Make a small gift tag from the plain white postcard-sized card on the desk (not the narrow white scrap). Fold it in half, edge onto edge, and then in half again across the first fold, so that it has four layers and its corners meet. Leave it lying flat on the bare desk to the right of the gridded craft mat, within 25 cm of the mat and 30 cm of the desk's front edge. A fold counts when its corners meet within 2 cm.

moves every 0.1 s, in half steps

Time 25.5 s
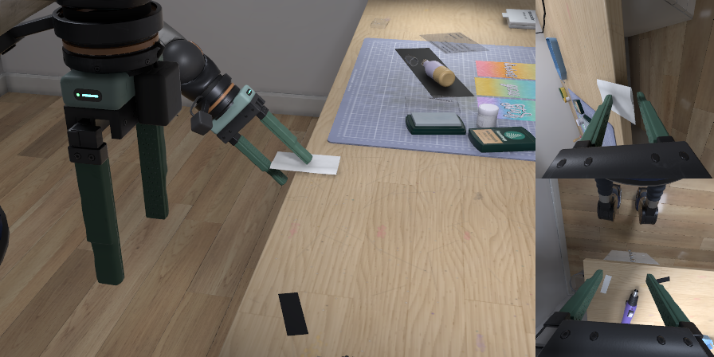C528 R475574362500600500521500598080e456518293 L511620483572568485433573514042e412537508

L501502502506500519500
L499502504507500527496
L501500502507500535500
L500500500508498544497
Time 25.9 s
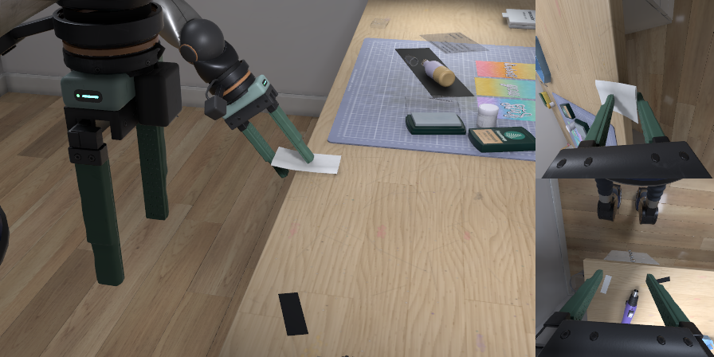C528 R475574362500600500521500598080e456518293 L511619483559580488422561516038e419530508

L498500494508500550500
L494500496509500554496
L496500493510502556500
L496500493510502556495
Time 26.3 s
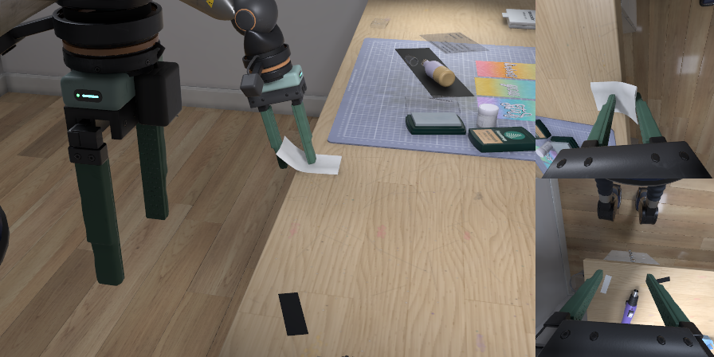C528 R475574362500600500521500598080e456518293 L511617483523597495405523520030e430535507

L498500492509500554500e587542476
L499500492509500546490e582530469
L505502488505502528490
L510504484502502512490
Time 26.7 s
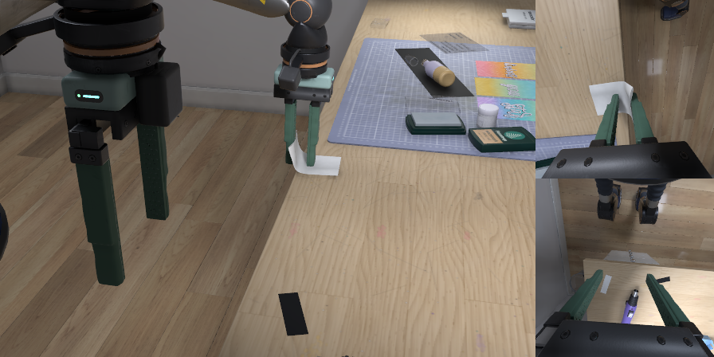C528 R475574362500600500521500598080e456517293 L512616482498600500402498521020e445541502

L519506473501500504490
L527506460501498502493
L535506447501494504500
L537510440500486506500
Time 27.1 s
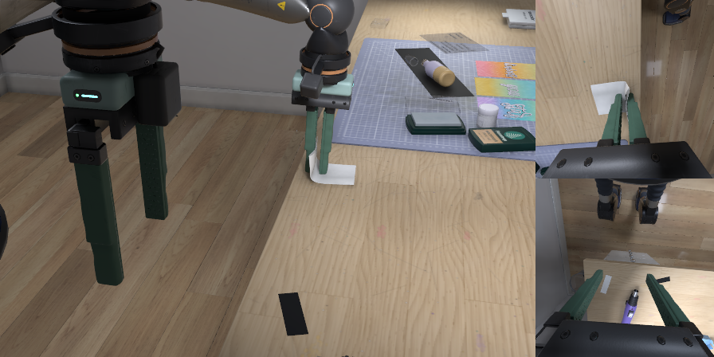C528 R475574362500600500521500598080e456517293 L518616473496600501402496517008e453544498

L538508435501468508500
L537506431501446510500
L535504432498424513500
L531504435495406516500
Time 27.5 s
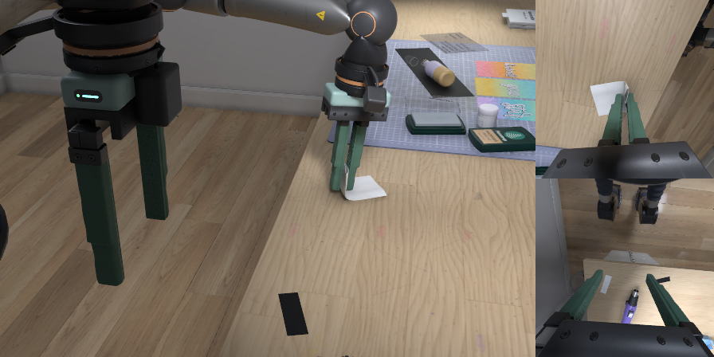C528 R475574362500600500521500598080e456517293 L526615460488599496405487472008e465548488

L529502440488396523500
L525502448481394525500
L521502460473394526500
L514502472463396522500
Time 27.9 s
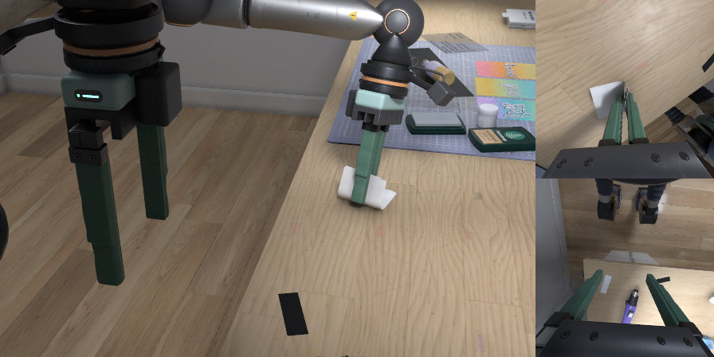C528 R475574362500600500521500598080e456517293 L531615450483593468455464418007e471551480

L508502487453406517500
L504502499446416514500
L499504504443434506500
L498504507443452500500
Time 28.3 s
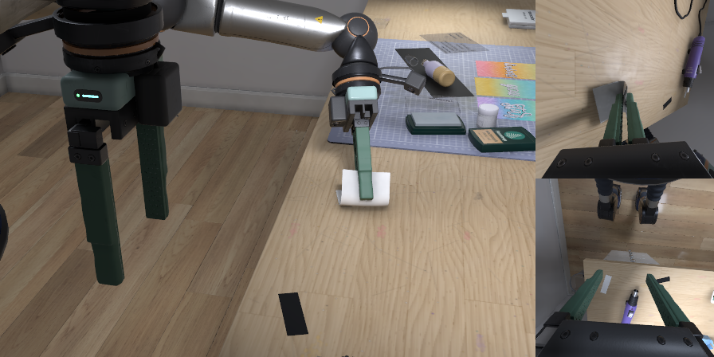C528 R475574362500600500521500598080e456517293 L532614449503574433501433426006e460556490

L498506507449474498500
L498508507461492498500
L498510501501500502500
L498512492542500507515
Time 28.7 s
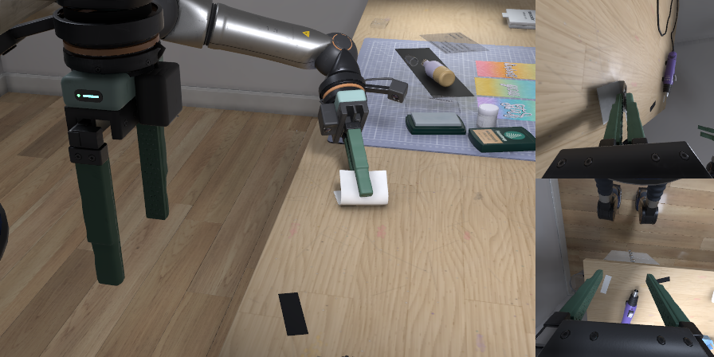C528 R475574362500600500521500598080e456517293 L532613449511560421509420440005e457559491

L497514484571502513500
L498514480585502516528
L498522480592502517500e551466469
L498524482585500515500
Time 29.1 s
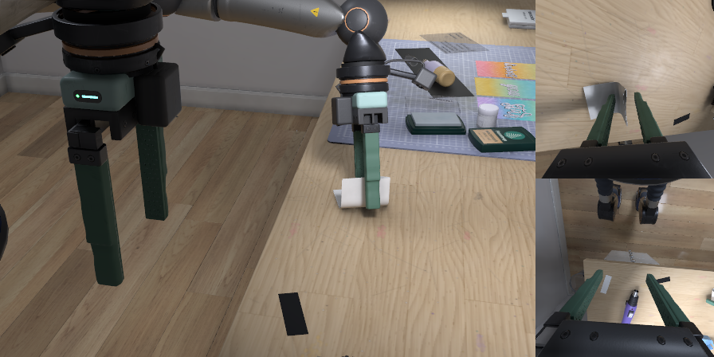C528 R475574362500600500521500598080e456517293 L532614445504595470513470405036e462550490

L498520492556498509500
hold
hold
L498506501
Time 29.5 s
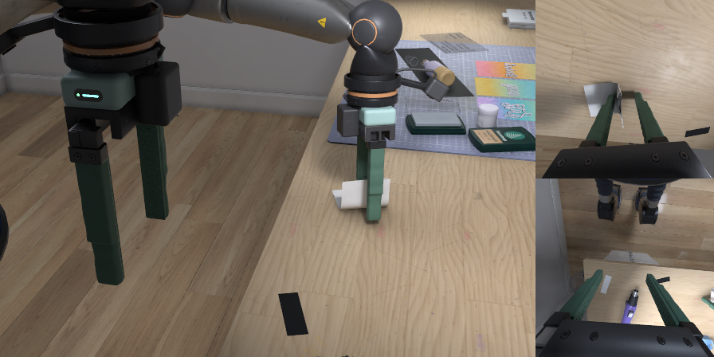C528 R475574362500600500521500598080e456517293 L533615444502599486514486402036e467549485

L498504501503502501508
L498498507518502505500
L500488513538500507500
L504480511551500507497
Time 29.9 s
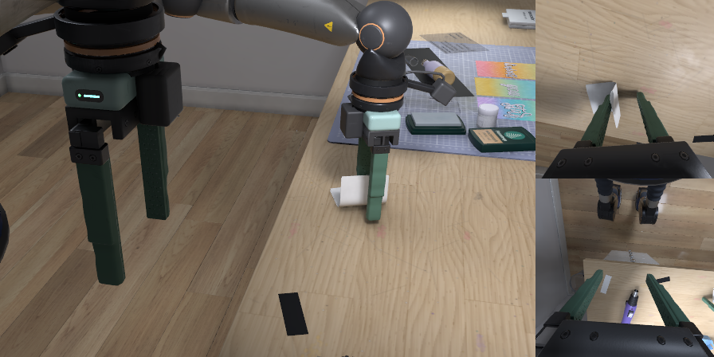C528 R475574362500600500521500598080e456517293 L533614446499600505514505401044e471548481

L503478510555500507483
L502482508552500506500
L501490504544500507479
L501496502529500505500
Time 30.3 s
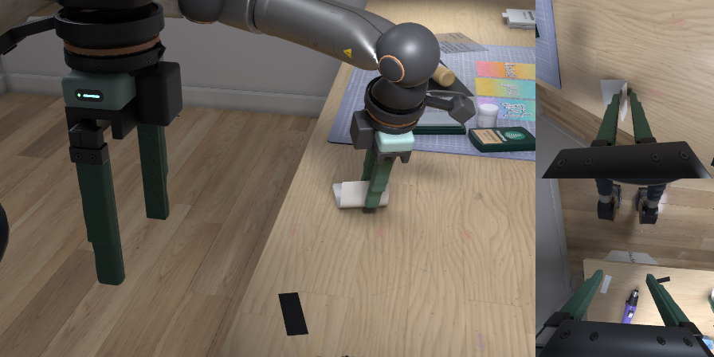C528 R475574362500600500521500598080e456517293 L533611447494592540513540409014e480547469

L500498500515500501482
L499502498
L501506496
L501512491496502501500
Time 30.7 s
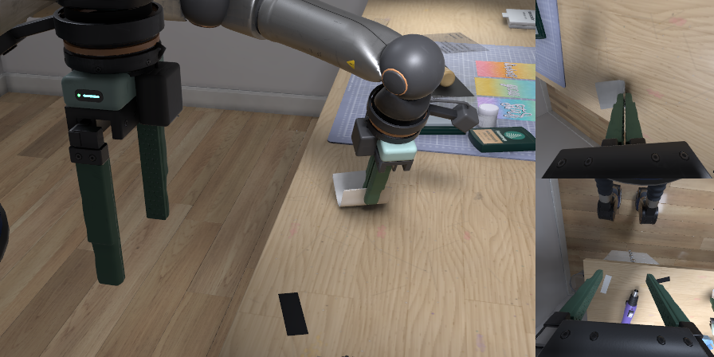C528 R475574362500600500521500598080e456517293 L533611447494590543513544411002e481547466

L501514489491500499500
L501516489480500498500
L501518491472500497500
L502516493465500495500
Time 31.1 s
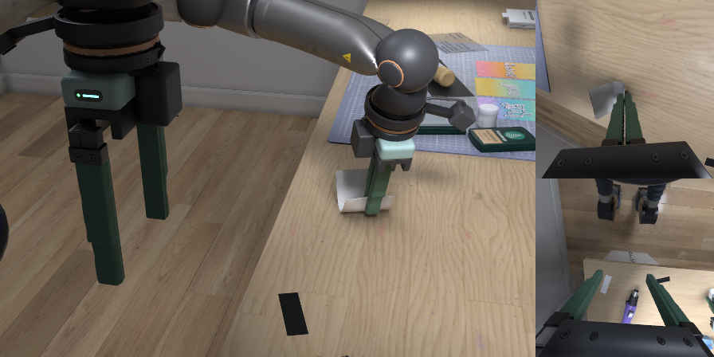C528 R475574362500600500521500598080e456517293 L533614445495596529513529405002e479548469

L501514496460500494500
L501512497465500495500
L499506498473500496500
L501496502475500495500
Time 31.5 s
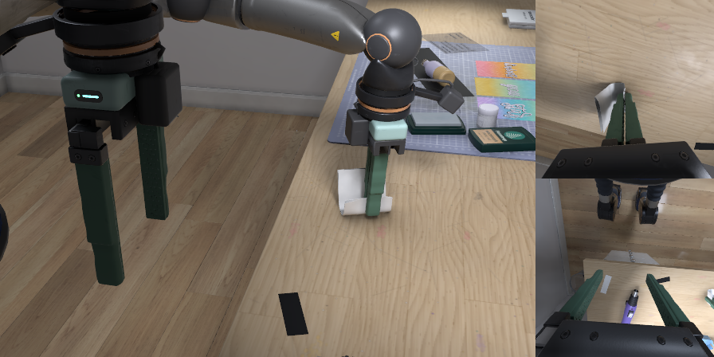C528 R475574362500600500521500598080e456517293 L533614444499600506514507401002e474549478

L500488506471500495500
L498488513456500495500
L497488518441500492500
L497488524429498489500
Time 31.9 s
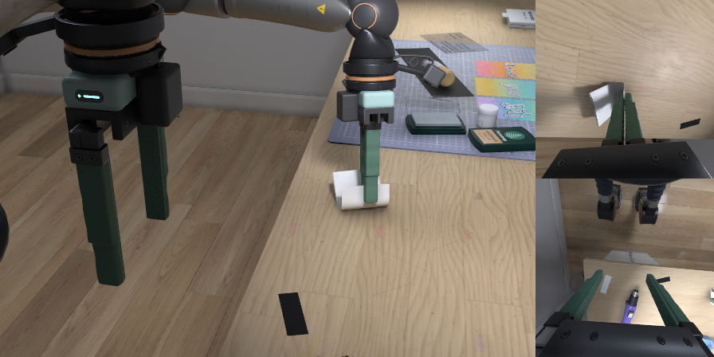C528 R475574362499600500521500598080e456517293 L533612447503595470513470405002e465549488

L499490528427498488500
L499498530433498488500
L499504530442500489500
L499508521451500491500
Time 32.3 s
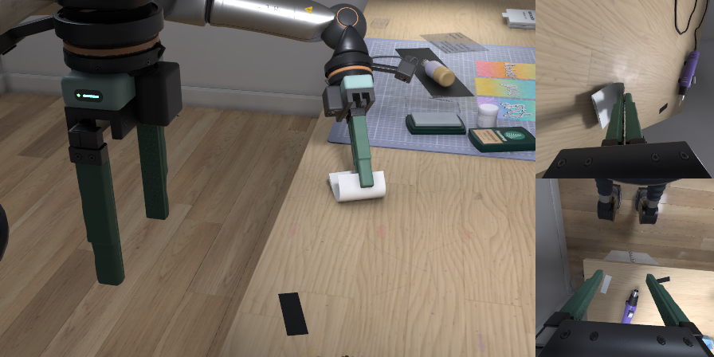C528 R475574362500600500521500598080e456517293 L532611454510570429510428431002e456553493

L497512511460500492500
L497512503491502499500
L496510501525502507510
L496510501549502509506
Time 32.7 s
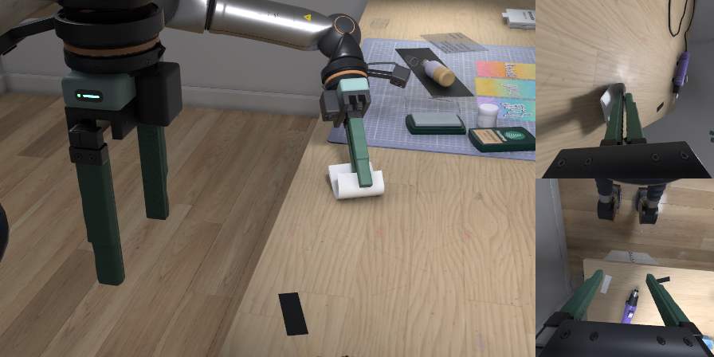C528 R475574362500600500521500598080e456517293 L532613455510570430511429431007e456555493

L496512506561502512512
L496510508564502511500
L497506509562502509514
L496506514557500509500
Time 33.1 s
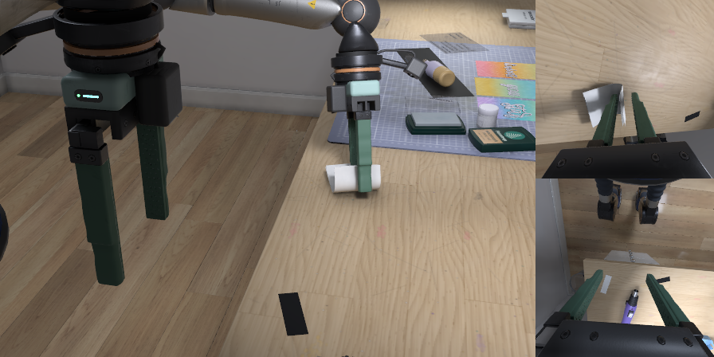C528 R475574362500600500521500598080e456517293 L532614457504595469513468406026e459549492

L496508514553500508513
L498508513547502508500
L499506515535500505511
L498504513522500503500
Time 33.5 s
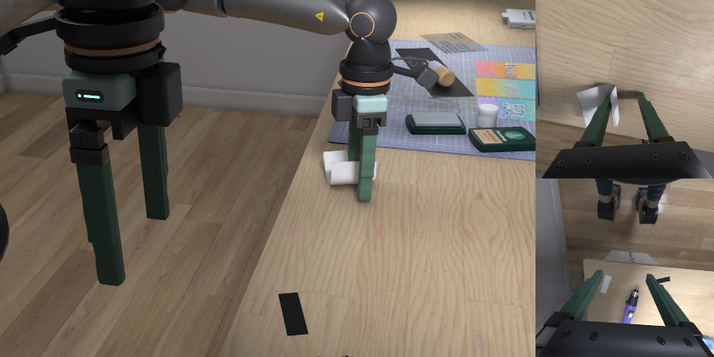C528 R475574362500600500521500598080e456517293 L531615461500600499514499401046e464548488

L499502509
L499498504
L501492502497500499500
L501484497
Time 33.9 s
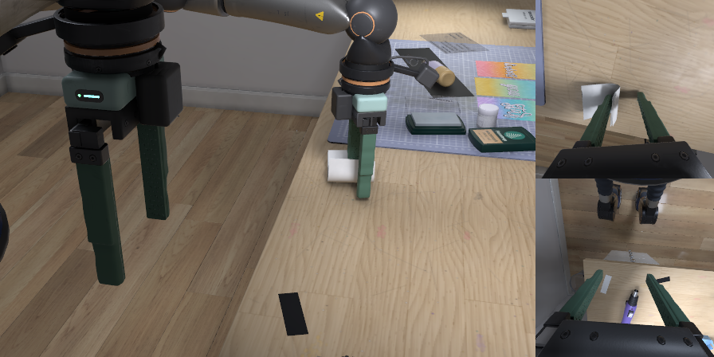C528 R475574362500600500521500598080e456517293 L531614461500600500514500401046e465548488

L500476494498500501500
L501464489
L502454487500500500486
L501464485
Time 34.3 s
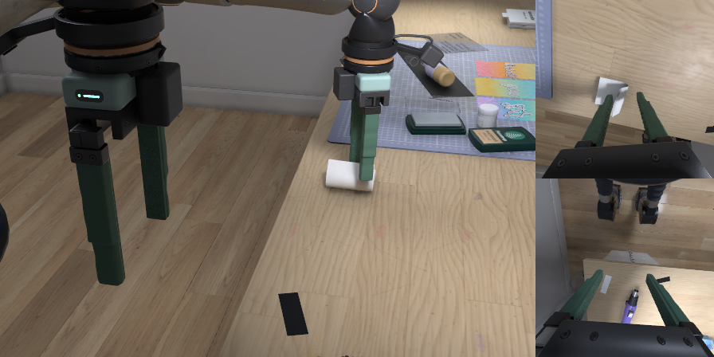C528 R475574362500600500521500598080e456517293 L531606459500600500514500401039e465546488

L500482479500500500470
L500494473e508492493
L500500466500500500475
L501504470
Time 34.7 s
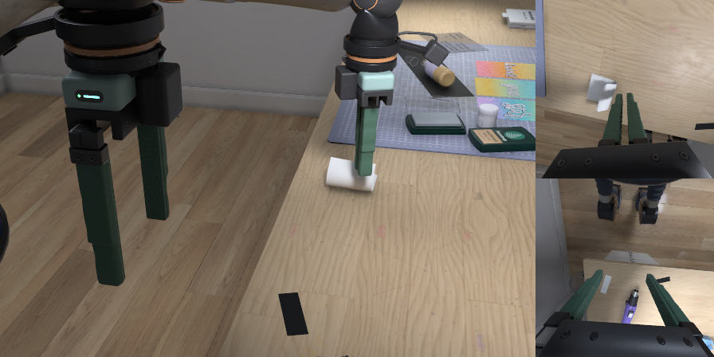C528 R475574362500600500521500598080e456517293 L531605453500600500514500401003e467545486

L500508479
L500508487
hold
hold
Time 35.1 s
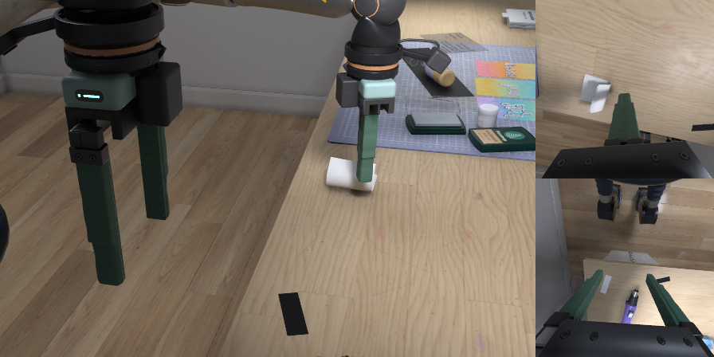C528 R475574362500600500521500598080e456517293 L531606451500600500514500401000e468545485

hold
L495494504490506501510
L490486509482512502509
L488482516475514502500
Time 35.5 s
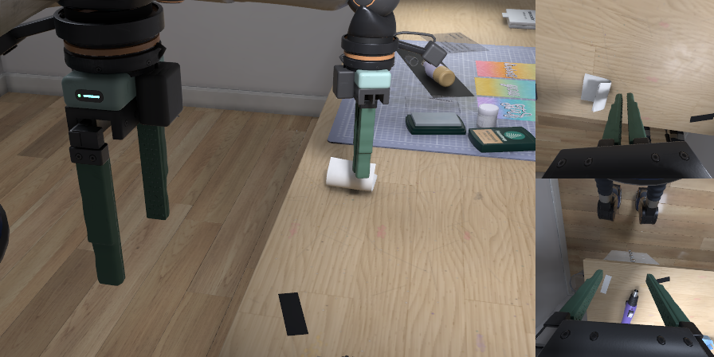C528 R475574362500600500521500598080e456517293 L530604452499600491508491401008e466545487

L490484522469518502505
L496486527467520502500
L498488532465522503506
L500494534463522502500
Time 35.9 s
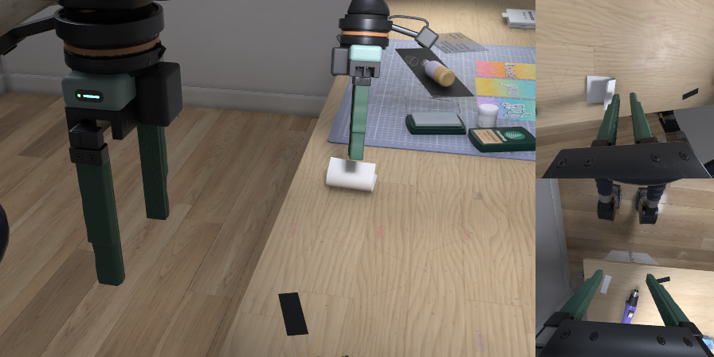C528 R475574362500600500521500598080e456517293 L529601458493594467494466406018e462545491

L504500532463522502505
L505508528467522502500
L504512524469520502503
L502516518475516500500
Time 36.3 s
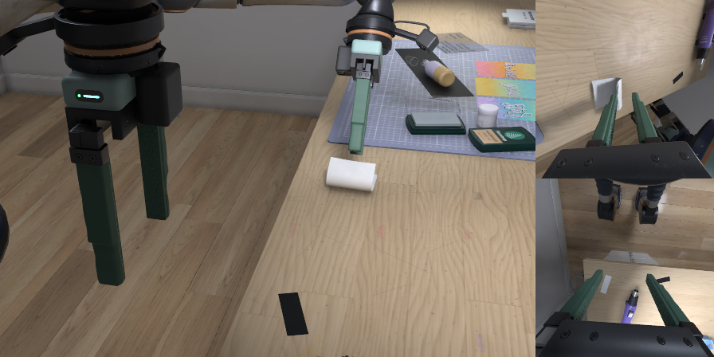C528 R475574362500600500521500598080e456517293 L530603464485583446481444419026e467548486

L501518510479514500500
L498524494
L494530483498502501500
L493530483
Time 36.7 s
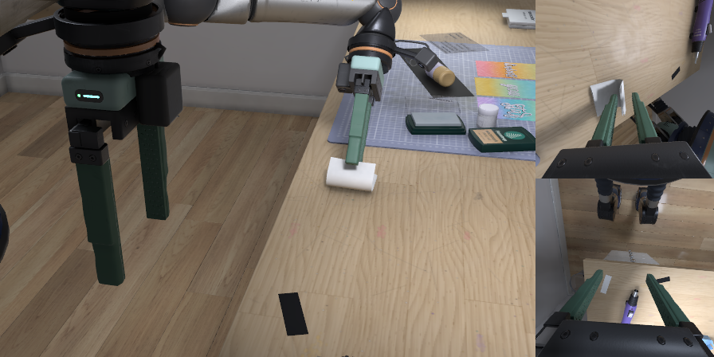C528 R475574362500600500521500598080e456517293 L529609462482578441478438425026e472551480

L495528485500500500488
L496520489
L498510494502500499477
hold
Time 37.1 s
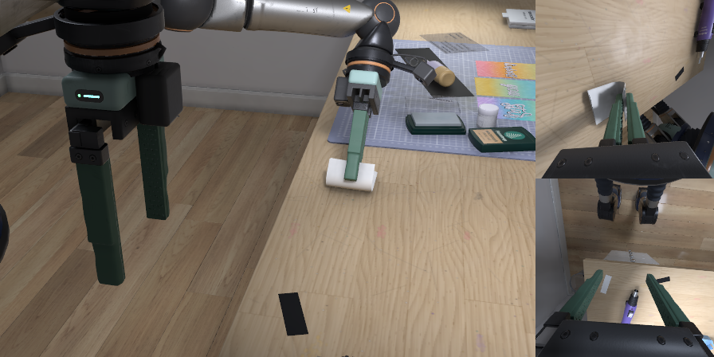C528 R475574362500600500521500598080e456517293 L528612460482579441477438425006e470553481

hold
hold
L500502500500498500500
L500502500500496500500
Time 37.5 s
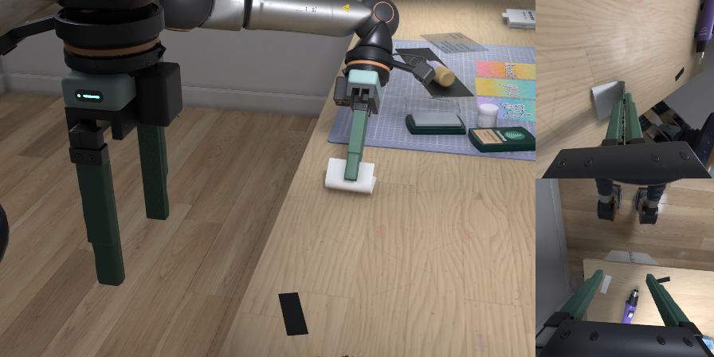C528 R475574362500600500521500598080e456517293 L528612460482579441478438424002e470553481

L501500502498492501500
L502500506492480502500
L501498510486468502500
L499498511480464502500
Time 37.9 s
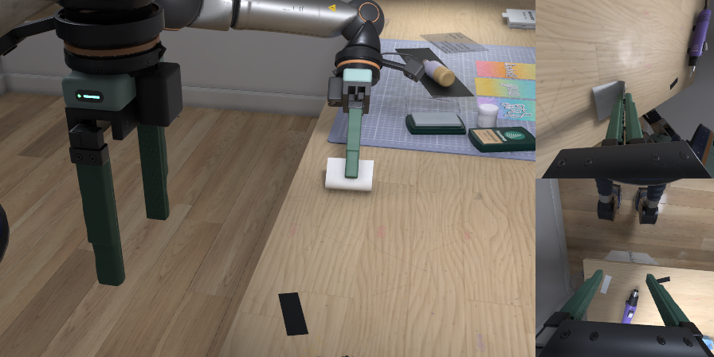C528 R475574362500600500521500598080e456517293 L528612461490575435489434426002e465554485

L499500511477464501500
L499504509472470499500
L496506508472480499500
L498508507496490499500
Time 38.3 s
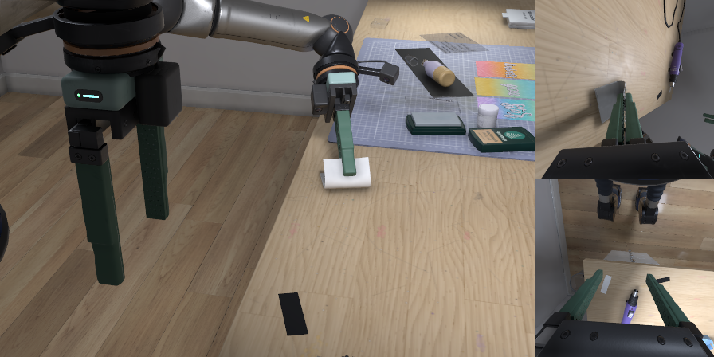C528 R475574362500600500521500598080e456517293 L528612463506560420505420440002e458557491

L500508506526496502510
L499508509550500505505
L497510509561502507500
L497510509564500509500
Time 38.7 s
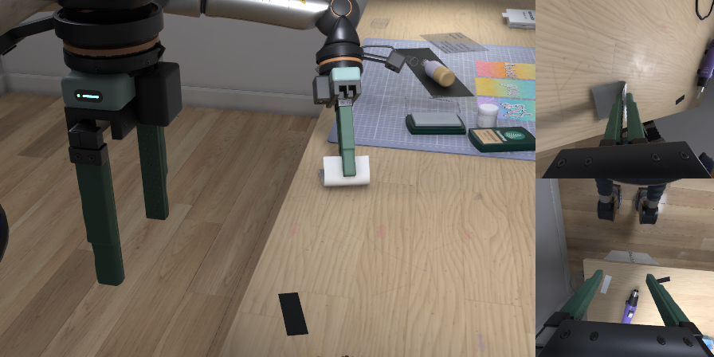C528 R475574362500600500521500598080e456517293 L528613464504585447507447416005e454551495

L496514514563500507513
L497514516561502506500
L499506515554502505519
L501502515546500506500
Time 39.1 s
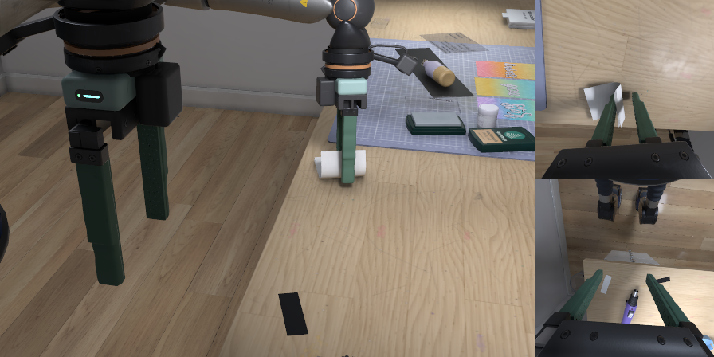C528 R475574362500600500521500598080e456517293 L527615468501599487508487401027e457548494

L501502515537500503513
L499502511521500501500
L499500509509500501510
hold
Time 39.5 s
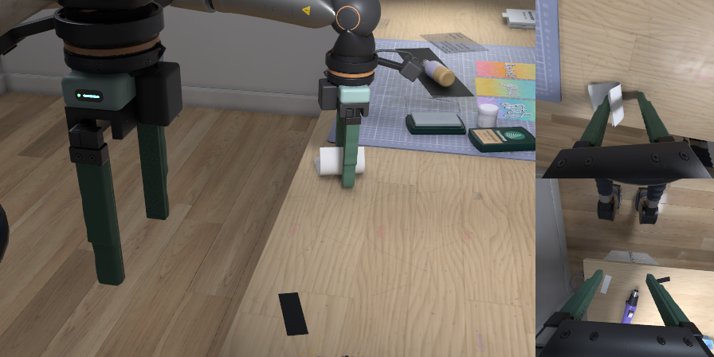C528 R475574362500600500521500598080e456517293 L527615470499600501509501400046e460548492

hold
L500500500500500500500
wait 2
L498496507
L495490516497500499500
L495480516
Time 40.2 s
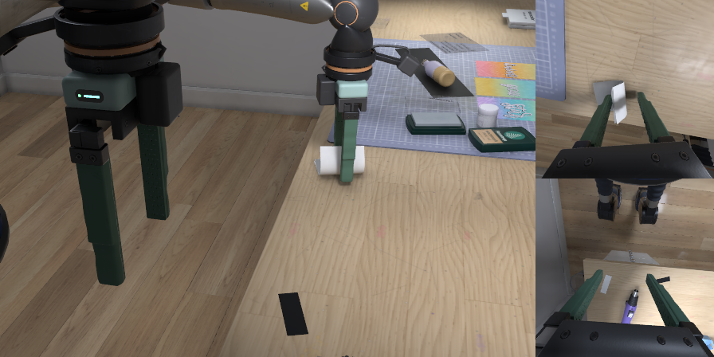C528 R475574362500600500521500598080e456517293 L526613472500600500509500400046e459547493

L498470513498500501500
L501462504
L500460500500500500488
L500466494
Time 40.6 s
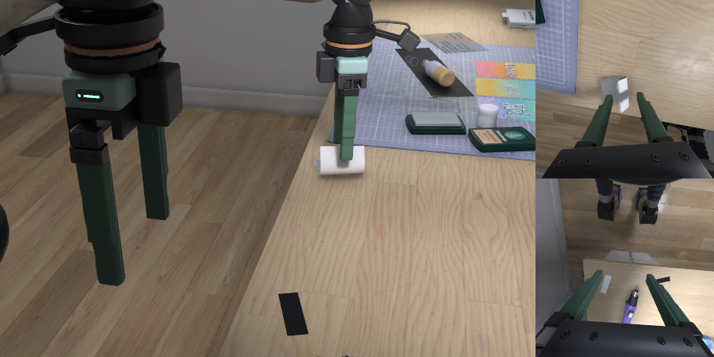C528 R475574362500600500521500598080e456517293 L526605473500600500509500400039e458545494

L500478487500500500474
L503492482
L502500480500500500486
L501504485
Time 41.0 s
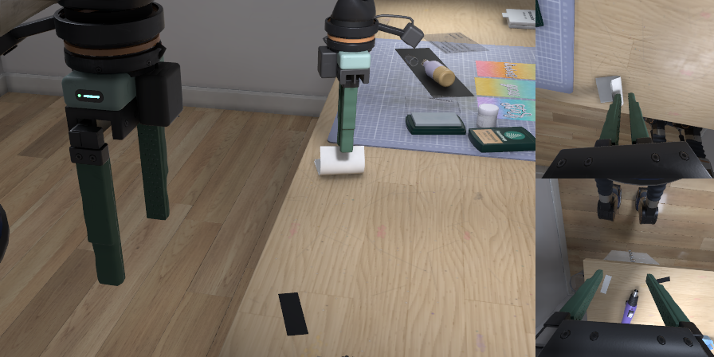C528 R475574362500600500521500598080e456517293 L527604470500600500509500400012e459545493

L501506491
hold
hold
hold
